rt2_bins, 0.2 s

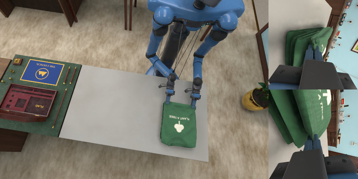R 503 -71 92, 87 -8 -48, 48 -4 88, 6. L 522 153 92, 87 -7 -49, 49 -4 87, 7. Base. Camera 945 -387 1396, -39 1 -92, -7 100 4

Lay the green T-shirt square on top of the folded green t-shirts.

0 128 128 128 128 128 128 249 127 128 128 128 128 128 240 128 128 128
